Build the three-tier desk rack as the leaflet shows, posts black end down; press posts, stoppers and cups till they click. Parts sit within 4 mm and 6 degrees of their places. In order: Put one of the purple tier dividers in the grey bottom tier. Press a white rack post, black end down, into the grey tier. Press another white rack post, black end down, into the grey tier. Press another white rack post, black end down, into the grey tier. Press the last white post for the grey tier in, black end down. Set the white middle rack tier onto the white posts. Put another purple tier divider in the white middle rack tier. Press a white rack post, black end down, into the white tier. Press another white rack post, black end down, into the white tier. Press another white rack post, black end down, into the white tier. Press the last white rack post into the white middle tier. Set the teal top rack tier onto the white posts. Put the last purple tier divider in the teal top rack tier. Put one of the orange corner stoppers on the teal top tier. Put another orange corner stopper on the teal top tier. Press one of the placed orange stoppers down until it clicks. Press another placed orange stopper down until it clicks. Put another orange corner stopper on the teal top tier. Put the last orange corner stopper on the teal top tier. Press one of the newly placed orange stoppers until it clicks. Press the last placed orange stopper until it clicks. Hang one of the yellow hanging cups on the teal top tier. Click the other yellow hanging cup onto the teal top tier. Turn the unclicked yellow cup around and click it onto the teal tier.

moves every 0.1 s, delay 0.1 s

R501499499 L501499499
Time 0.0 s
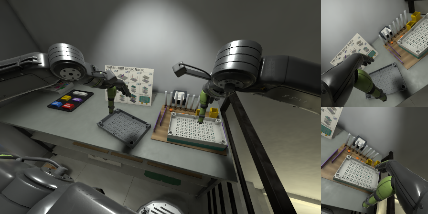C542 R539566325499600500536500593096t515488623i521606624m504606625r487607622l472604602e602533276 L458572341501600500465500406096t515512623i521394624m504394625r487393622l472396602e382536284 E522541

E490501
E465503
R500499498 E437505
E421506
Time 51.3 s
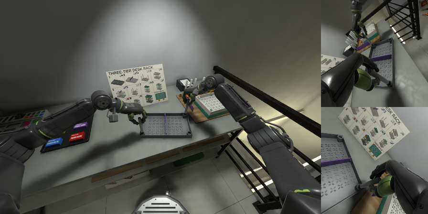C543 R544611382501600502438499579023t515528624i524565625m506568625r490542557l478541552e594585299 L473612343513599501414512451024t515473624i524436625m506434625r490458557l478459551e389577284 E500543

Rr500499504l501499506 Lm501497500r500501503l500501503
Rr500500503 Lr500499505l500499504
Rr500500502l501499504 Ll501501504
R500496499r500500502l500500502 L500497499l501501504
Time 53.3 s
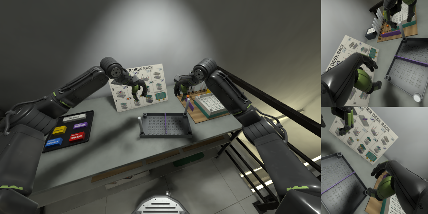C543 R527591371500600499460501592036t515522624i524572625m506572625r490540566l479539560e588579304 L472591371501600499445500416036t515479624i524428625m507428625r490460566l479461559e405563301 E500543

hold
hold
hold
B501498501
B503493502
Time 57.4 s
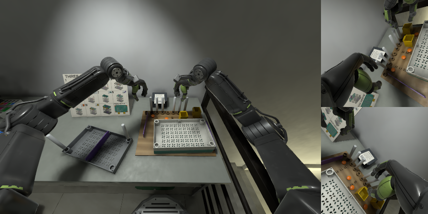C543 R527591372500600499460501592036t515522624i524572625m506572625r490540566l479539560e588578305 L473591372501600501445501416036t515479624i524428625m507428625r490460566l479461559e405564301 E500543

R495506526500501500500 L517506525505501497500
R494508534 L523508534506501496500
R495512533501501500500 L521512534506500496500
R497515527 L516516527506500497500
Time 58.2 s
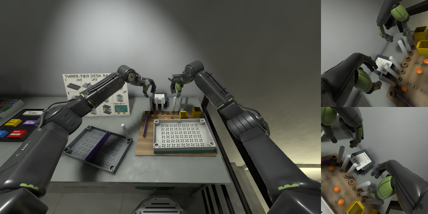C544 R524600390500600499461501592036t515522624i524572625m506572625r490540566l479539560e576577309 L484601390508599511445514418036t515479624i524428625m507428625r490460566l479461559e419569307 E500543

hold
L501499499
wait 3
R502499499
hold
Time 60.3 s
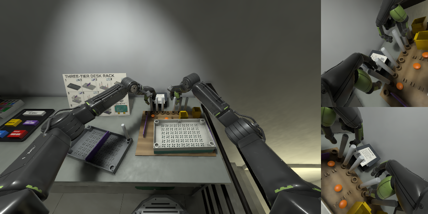C544 R524615390500600500461500592036t515522624i524572625m506572625r490540566l479539560e576584306 L484615390508599511445514418036t515479624i524428625m507428625r490460566l479461559e419576305 E500543

hold
Rt500505500i500494500m500495500 Lt500495500i500505500m500505500
Rt500511500i500488500m500489500 Lt500489500i500511500m500511500
Rt500511500i500487500m500489500 Lt500489500i500511500m500512500
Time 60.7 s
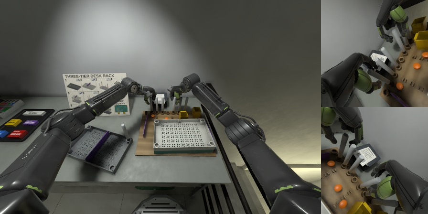C544 R524615390500600500461500592026t515526624i524566626m506568625r490540566l479539560e576584306 L484615390508599511445514418026t515474624i524433625m507433625r490460566l479461559e419576305 E500543

Rt500510500i500494500m500490500 Lt500490500i500510500m500507500
Rt500502500i499496500m500495500 Lt500498500i500504500m500505500
Rt500498500m500499500 Lt500502500i500501500m500501500
Rt501509497i499492498m500496498r500500499l500500499 Lt501491496i499504498m499506497r500500499l500499499
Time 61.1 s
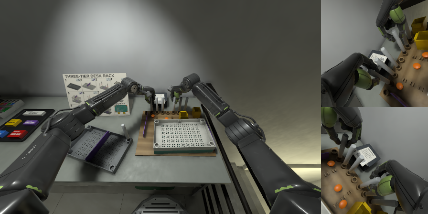C544 R524614390500600500461500592012t515532624i524559626m506559625r490540566l479539560e576584306 L484615390508599511445514418013t515469624i524441625m507440626r490460566l479461559e419576305 E500543

Rt503521492i498489495m499492495r500500497l500500497 Lt502479492i498509496m499509495r500500497l501500497
Rt502519493i498491496m499493496l501500497 L501498499t501484495i499506498m499507497
R500495499t502516495i498492497m500493497r500500497 L501495499t501483494i499507497m500508496r500500497l501500497
R500489499t502516495i498491497r500500497l501501498 L501489499t501482493i498508497m500509496r500500497l501500497
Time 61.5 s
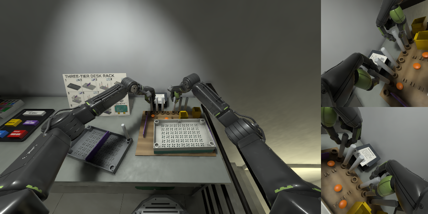C544 R524614390500600500461500592008t515535623i523558625m506558624r490540563l479539557e576584307 L484614390508599511445514418008t516465623i524442624m506441625r490460563l479461556e419575305 E500543

R501479499i499490497l500500498 L500479499t501481493i498509497m500510496
R501469499t502515495r500500497l500500498 L500469500r500500497l500500498
R500461499t502514495i498491497r500500497l500500498 L500461498t501481493i498510497l500500498
R500460496500498500500t502513496i498493497m499493497l500501498 L498458495r500499497l500499498
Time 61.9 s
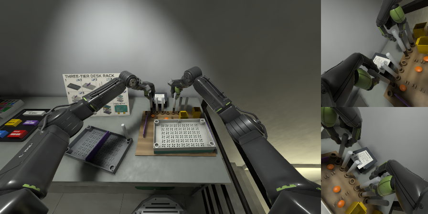C544 R524602390500600500461500592008t514535624i524557625m507559625r490540559l479540554e576578309 L484602390508599511445514418008t515465623i523443625m506441625r490460560l479461553e419570306 E500543

R501467490500494500500t502512497i498493498m499494498r500501498l500501498 L492466488500501500500
R503477483500490500500t502511497l500501498e511492499 L486477481t501483494i499508497r500499498l500499499
R504488475500486500500i498494498m500495498r499501498e517500495 L480489475
R504496470500483500500r499501499e518507492 L476496472500501500500
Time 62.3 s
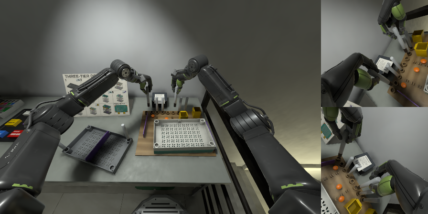C544 R524592384500600500449500586009t514534624i524557626m506558625r490541557l478541552e581575308 L478592383509599512444515418008t515465623i523443625m506442625r491459557l479460552e411567303 E500543

R504499469499481501500i499493497l500501499e517508491 L475500470t501482494r499499499l500499499
R504499470499481501500t502512496r500502499 L475500470499501500500
R504500470499481500500 L476500470499501500500t501483494m499509496e471500478
R504501469499482500500 L476501471t500484494r500499499l500499500e472498477
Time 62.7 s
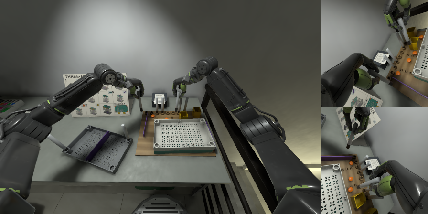C543 R526592371500600500427500568008t515534624i525557625m506558625r490543556l478542551e588578304 L467592370509599512443515419008t515465624i524443625m506442625r490458557l478459551e397568294 E500543

R504500470500483500500 L476500472499502500500t500485495i499507497m500508496
R504499473500484500500i498493498m500494497 L478499474r500499499
R503499481499488500500 L484499480t501486495i498506497
R503500488499492500500 L490499487
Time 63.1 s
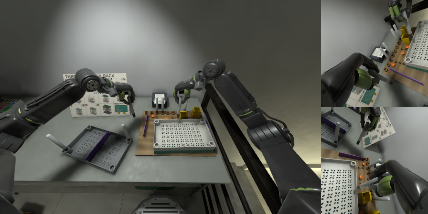C543 R527592360501600500413500550008t515534624i524557626m507558625r490543556l478542551e593580301 L458592360509599511442514420008t515466624i524444624m507442625r490457556l478458551e387567284 E500543

R502500494499496501500t502510497i498494498m499495498 L496499493
Rt502508498i498495498m499497499 L499499497500500501500t501483494i499507498m499509496
L501499499t501481493i499508497m499510495
Rt502507498i499495498
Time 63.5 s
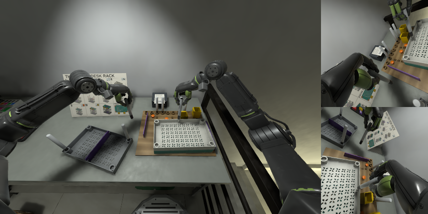C543 R528592358500600499411500546009t515534624i524557626m506558625r490543556l478542551e594581301 L456592358508599511442514420008t515465624i523443624m506442625r490457556l478458551e385567282 E500543

Rt502508497
Lm500510496
B499502499
Rt501511497i498494498m500495498 B497507497
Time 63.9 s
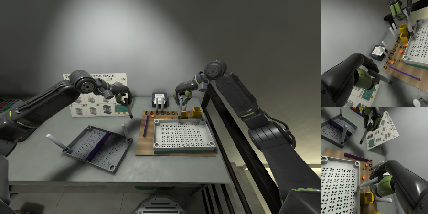C543 R527592358500600499411500547009t515534624i524557625m506558625r490543556l478542551e593581301 L456592358508599511442514420008t515465624i524443624m507441625r490457556l478458551e385567282 E500543

Rt501512497i498493498 B494515494
Rt502513496i498492497m500494497 Lt501483494 B491523491
B487530488
Rt502511497m500495498 Li499506498m499509496 B484537485
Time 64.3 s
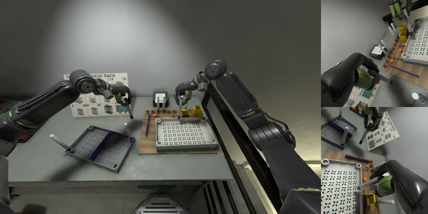C544 R527592358499600499411500547008t515534624i524557625m506558625r490543556l478542551e592581301 L456592358508599511442513420008t515466624i524444624m507442625r490457556l478458551e384567282 E500543

Ri499493498 Lt501484494 B482544483
B481550481
Rt501511497i499494498m500496498 B479554479
Rt501510497 B477558477
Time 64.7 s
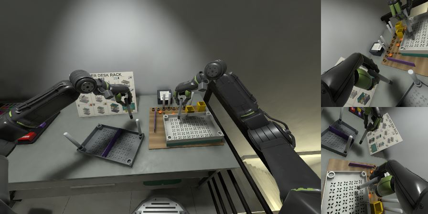C543 R527592359500600499411500547009t515534624i524557626m506558625r490543556l478542551e593581301 L456592358508599511442514420008t515465623i524443624m506441625r490457556l478458551e385567282 E500543

Rt501509497 B476562476
Rt501508497i499495498 B475564475
B475565474
Rm500497499 B475565474
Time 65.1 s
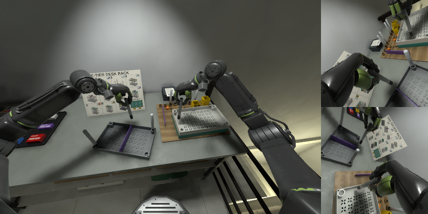C543 R527592359500600499412500547009t514534624i524557625m506558625r490543556l478542551e593581301 L456592359508599511442514420008t515465623i524443624m506441625r490457556l478458551e385567283 E500543

Rt502511497i498494498m500496498 B475564475
Rt502512497i498493498m500495498 B475563475
B477560476
Rt502512496 B478556478
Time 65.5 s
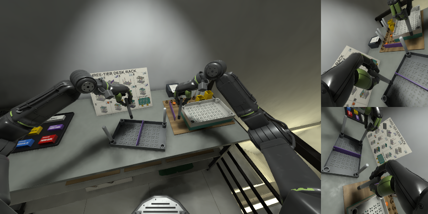C543 R527592359500600499412500547009t515534624i524557626m506558625r490543556l478542551e594581302 L456592359508599511442514420008t515465623i524443624m506441625r490457556l478458551e386567283 E500543

B480552480
Rt502510497i499494497 B482547482
R502499499t502509497m500496498 B484540484
Ri499494498 B486533486
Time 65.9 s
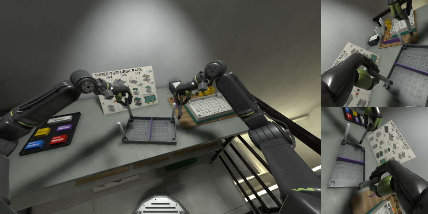C543 R528592359500600499411500547009t515534624i524557625m506558625r490543556l478542551e594581302 L457593359509599511442514420008t515465623i524443624m506441625r490457556l478458551e387567283 E500543

Ri498494498 B489526489
Rt502511497i498493498m499495498 B492519493
Rt502512496 B495511496
hold
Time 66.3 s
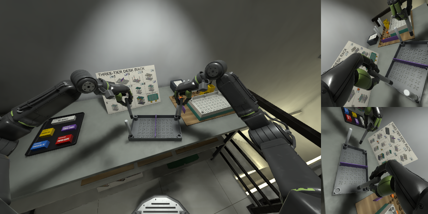C543 R528592359500600499412500547008t515534624i524557626m506558625r490543556l478542551e594581302 L457592359509599511442514420008t515465623i524443624m506441625r490457556l478458551e387567283 E500543

Rm500495498
hold
hold
hold
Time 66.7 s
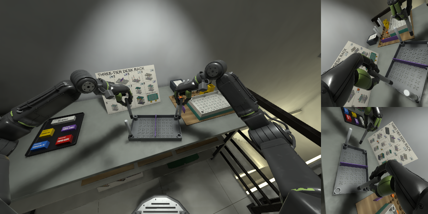C543 R527592359500600499412500547008t515534623i524557626m506558625r490543556l478542551e593581301 L456592359508599511442514420008t515465623i524443624m506441625r490457556l478458551e385567282 E500543

Rt501511497
hold
hold
R503502495501500502500 L500502501502500499500
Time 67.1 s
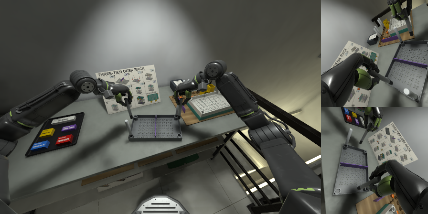C543 R527592359500600499411500547008t514534624i524557626m506558625r490543556l478542551e593581301 L456592359508599511442514420008t515465623i524443624m506441625r490457556l478458551e385567283 E500543

R506505488502500505500 L498505503504500497500
R511511480504500509500t502510497m500496499 L496510506506500495500
R514517473506499512500 L494515509509500493500
R516520467507499514500 L492519510511500492500
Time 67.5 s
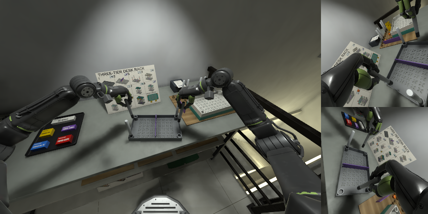C543 R531597351488599505412487546008t515534624i524557626m506558625r490543556l478542551e602589291 L455597362515597520443525422008t515465623i524443624m506441625r490457556l478458551e383571278 E500543

R517521465507499515500 L491520511512500492500
R517520466507500514500t502511497m500495498 L491519511511499492500
R515518470506500513500t502512496i498492497m500494497 L492517509510499492500
R511513478504499510500t501510497i498493498m500495498 L494513506508500494500
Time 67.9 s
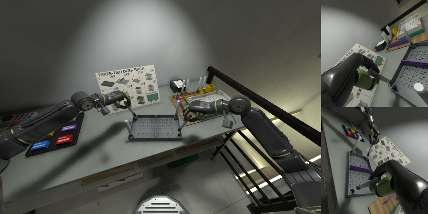C543 R537605338467593515417464543008t515534624i524557626m506558625r490543556l478542551e615598267 L451605368526590535448544427008t515465623i524443624m506441625r490457556l478458551e381577272 E500543

R507509487502499506500t502511496i498493497 L496508504505500496500t500485495i498507497m500510495
R504504494501500503500t501510497m500496498
Rt501508498i499495498m500497499
Ri499494498m500496498 L501499499501500500500
